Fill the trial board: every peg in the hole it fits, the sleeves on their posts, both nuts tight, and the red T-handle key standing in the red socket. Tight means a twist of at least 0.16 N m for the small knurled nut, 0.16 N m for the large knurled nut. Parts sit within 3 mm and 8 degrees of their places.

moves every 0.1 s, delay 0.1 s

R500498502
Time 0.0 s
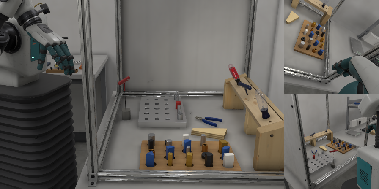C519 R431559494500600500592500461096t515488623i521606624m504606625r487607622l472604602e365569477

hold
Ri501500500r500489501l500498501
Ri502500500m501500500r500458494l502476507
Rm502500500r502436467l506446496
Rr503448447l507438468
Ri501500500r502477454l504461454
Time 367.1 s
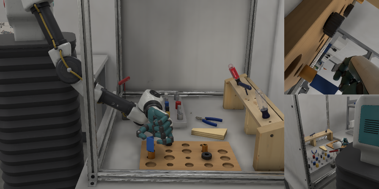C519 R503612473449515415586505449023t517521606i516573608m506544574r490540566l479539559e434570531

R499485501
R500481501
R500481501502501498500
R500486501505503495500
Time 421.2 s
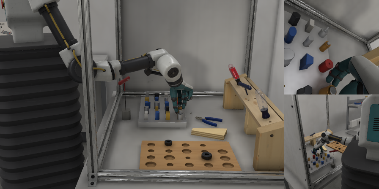C519 R536620565506600498550498586033t515523624i524571626m506570625r490541560l478540555e444570531

Rr500501504
Rr500501504
Rl501500501
Rr500499502
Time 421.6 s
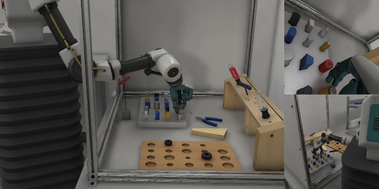C519 R536620565507600498550498586030t515524624i524569626m506569625r490542564l478539558e444570531

R499495501
R499488501l500500501
R499480500500501500500r500499501
R499472498
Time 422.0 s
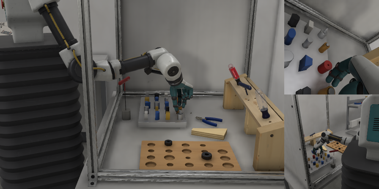C519 R536617565507600498550498586030t515524624i524569626m506569625r490541566l479539559e444569530

R500474491500504500500
R501484481500509501500
R503493471501513501500
R504498466501516501500
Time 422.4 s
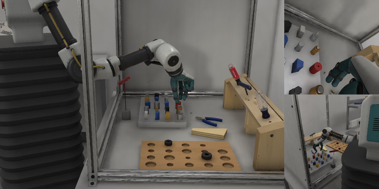C519 R536609560506600498558499581030t515524624i524569626m506569625r490540566l479539560e444568523

R505500463501517500500
R505501461501518500500
R504500460501518501500
R505500460500518501500
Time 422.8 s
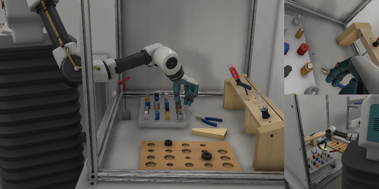C519 R538609543504600499577498564030t515524624i524569626m506569625r490540566l479539560e441566511

R505500460500518500500
R505500460500518500500
R505499460501518501500
R506499460501518501500
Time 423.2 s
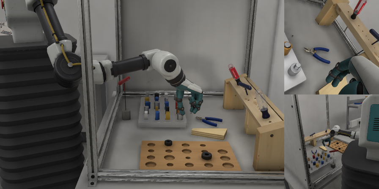C519 R541610526503600498591498542030t515524624i524569626m506569625r490540566l479539560e439562501

R505500460500519501500
R505501461500518500500
R505501461500518500500
R504500461500518501500
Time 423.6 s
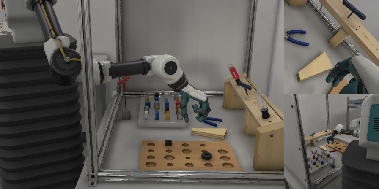C519 R543610509501600499599499516030t515524624i524569626m506569625r490540566l479539560e439557494

R503500464500517501500
R504500467500515500500
R504501470500514500500
R504503470500513500500
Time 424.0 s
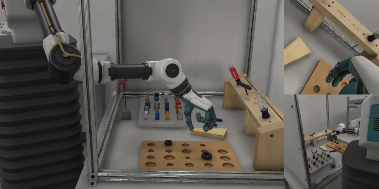C519 R545611494500600500600500492030t515524624i524569626m506569625r490540566l479539560e440554491

R504506471500512500500
R505508470500511500500
R504507475499509500500
R503505481499507500500
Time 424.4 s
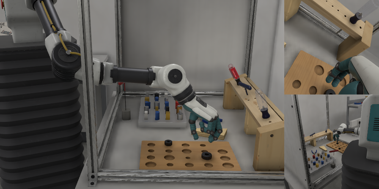C519 R547615481500600501597501476030t515524624i524569626m506569625r490540566l479539560e443553492

R502503489499505500500
R500500496
hold
hold
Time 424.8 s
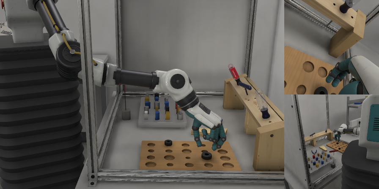C519 R547616476500600500595500470030t515524624i524569626m506569625r490540566l479539560e445553493

hold
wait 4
R500504501t500493500i500507500m500507500
R501510500
R501513500
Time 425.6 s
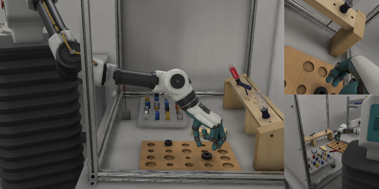C519 R548618476500600500595500470036t515521624i524572626m506573625r490540566l479539560e446554495

R501512500500500499500
R500511501
R499509501
R499504501500500500500
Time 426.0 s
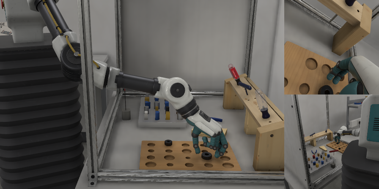C519 R548623476500600500595500470044t515517624i524576626m506576625r490540566l479539560e448556498

hold
hold
Rt500506500i500494500m500495500
hold
Rm500495500
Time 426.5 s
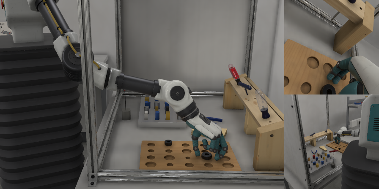C519 R548624476500600500595500470039t515520624i524573626m506574625r490540566l479539560e448556499

Rt500504500i500494500m500495500
Rt500504500i500494500m500495500
Rt500504500i500494500m500495500
Rt500499500i500494500m500495500
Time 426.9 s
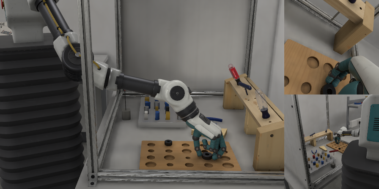C519 R548624476500600500595500470028t515524625i524566626m506568626r490540566l479539560e448556499

Rt500501500i500498500m500499500
Rt500506499i500497499m500498499r500500499l500500499
Rt501512497i499497498m500497498r500500497l500500497
Rt501514497i499495498m500496498l501500497
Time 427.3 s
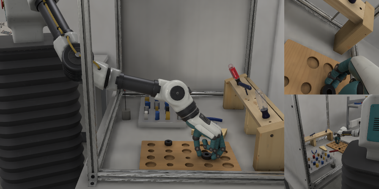C519 R548624476500600500595500470026t515524624i524565626m506566625r490540565l479539559e448556499

Rt501512497r500500497
Ri499493498m500494498r500500497l501501497
Rr500500497
Rr500500497
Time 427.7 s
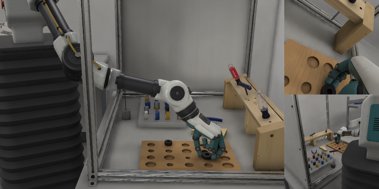C519 R548624476500600500595500470025t515525624i524565625m507566625r490540561l479540555e448556499

Rr500500497l500500498
hold
Ri499494499r500501497l500500498
R499497500
hold
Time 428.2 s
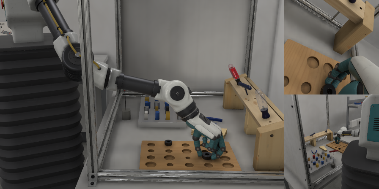C519 R548624476500600500595500470025t515525624i524565626m507566625r491541558l479540552e448556499

Rr499501499l500501499
hold
hold
R499494501r500501499l500501499
R498491501
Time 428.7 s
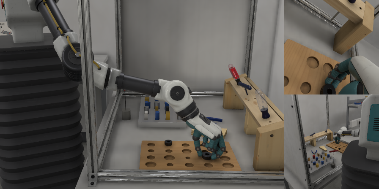C519 R548624476500600500595500470025t515525624i524565626m507566625r490542557l478541551e448556498

R498489501
R499488501
R500485501
R499484501
